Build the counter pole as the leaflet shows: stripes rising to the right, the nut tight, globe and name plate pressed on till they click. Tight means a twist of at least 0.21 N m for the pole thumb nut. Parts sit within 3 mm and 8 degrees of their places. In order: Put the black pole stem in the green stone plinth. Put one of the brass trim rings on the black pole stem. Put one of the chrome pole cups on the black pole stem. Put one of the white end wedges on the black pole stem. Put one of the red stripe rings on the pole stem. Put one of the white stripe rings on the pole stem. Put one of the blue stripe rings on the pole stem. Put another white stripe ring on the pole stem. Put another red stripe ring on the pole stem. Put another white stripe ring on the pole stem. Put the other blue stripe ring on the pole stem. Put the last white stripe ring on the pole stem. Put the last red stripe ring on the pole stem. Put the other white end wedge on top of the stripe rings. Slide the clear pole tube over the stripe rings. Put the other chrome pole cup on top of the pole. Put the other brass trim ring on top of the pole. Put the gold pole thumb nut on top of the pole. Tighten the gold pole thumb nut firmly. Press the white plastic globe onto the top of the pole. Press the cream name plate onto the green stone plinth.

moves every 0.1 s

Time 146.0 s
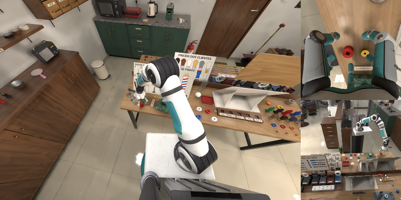C557 R471705383489599500597511523097t500444646i554482647m533545646r467546646l446482647e511564326

R500497500500517500500
R500498500500510500500m500501500
R501499499500504500500
hold
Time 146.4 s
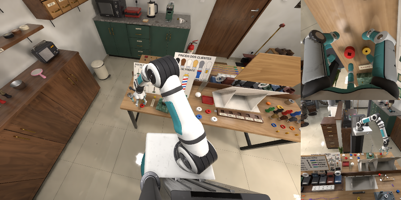C557 R471704383489599501599511506098t500443646i554482647m534546646r467546646l446482647e511564325

R501499499
R501499499500501501500i501500500r499501500l499500500
R500499499500507501500
R500498500500515500500t500499500m501501500
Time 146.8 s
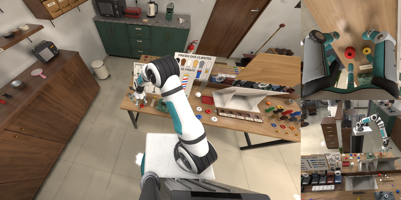C557 R471704383488599502599512502099t500443646i554482647m534546646r466546646l446482647e511564325

R500498500500519500500
R500498499500519501500i501500500r499501500l499500500
R500498499500519501500
R500498500500519501500t500499500i502499500m501501500l498499500
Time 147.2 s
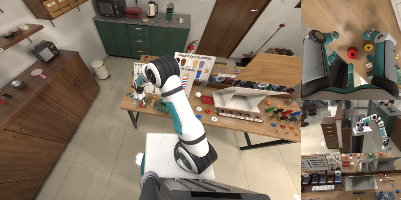C557 R471704384489599505596512474100t500442646i555482647m534547646r466547646l445482647e510563324

R500498500500519500500
R500498500500519500500t500499500m501501500r500501500
R500498500500518501500
R500499499500517501500
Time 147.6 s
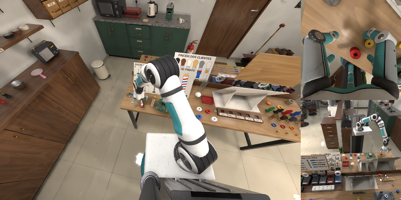C557 R470704384490599507585513448102t500441646i556482647m535548646r465548646l444482647e510562324

R500502499500514500500
R500504499500510500500
R501505499
R501504499
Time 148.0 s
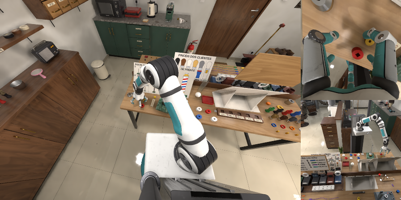C557 R470705384491599509576513436102t500441646i556482647m535548646r466548646l444482647e509563324

R501502499500500500500
hold
hold
R501499500
hold
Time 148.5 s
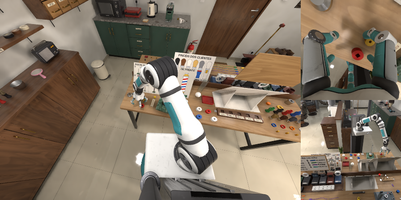C557 R470706384491599509576512436102t500441646i556482647m535548646r466548646l444482647e509564324

hold
hold
R501504498
R500510498
R499516498
